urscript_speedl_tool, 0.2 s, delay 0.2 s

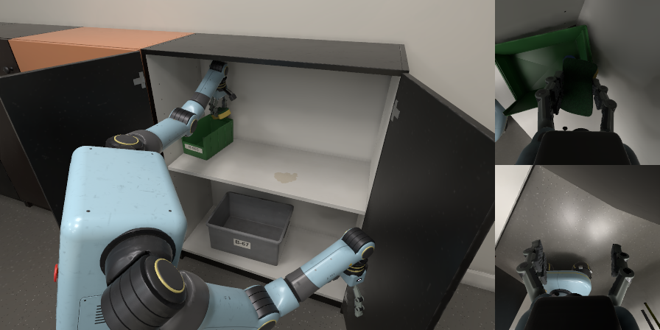R 288 834 573, 0 100 0, 39 0 -92, 104. L -145 552 1391, -8 96 28, 72 -14 68, 48. Camera 1336, -1 53 85, 100 1 0

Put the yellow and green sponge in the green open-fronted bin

speedl(in_tool([0.000, 0.000, 0.000, 0.00, 0.00, 0.00]), a=5) # right
rq_move(0) # right
speedl(in_tool([0.020, -0.074, 0.092, 0.28, -0.18, -0.62]), a=5) # left
rq_move(141) # left
